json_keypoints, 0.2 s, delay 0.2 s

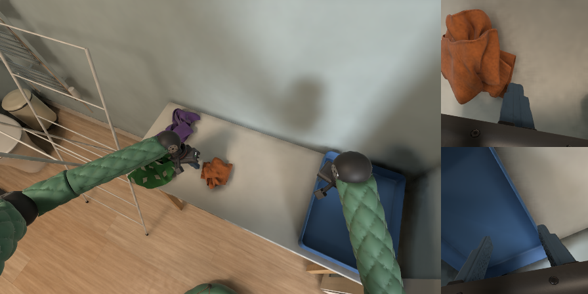R 739 -210 186, 17 -5 -99, 28 96 0, 66. L 668 300 37, 10 -33 -94, -27 90 -34, 0. Base. Camera 368 -44 953, 41 27 -87, 43 -90 -8
{"right": {"points": [718.7, -204.5, 303.8, 726.4, -251.4, 185.6, 750.6, -169.2, 185.6]}, "left": {"points": [656.5, 339.0, 150.3, 665.4, 308.9, 34.0, 670.9, 290.9, 40.8]}, "base": [0.0, 0.0, 0.000]}

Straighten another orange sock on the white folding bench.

{"right": {"points": [718.7, -204.3, 303.9, 726.3, -251.1, 185.7, 750.5, -168.9, 185.7]}, "left": {"points": [657.6, 333.9, 135.3, 666.7, 304.0, 18.9, 672.3, 285.6, 25.9]}, "base": [0.0, 0.1, 0.000]}
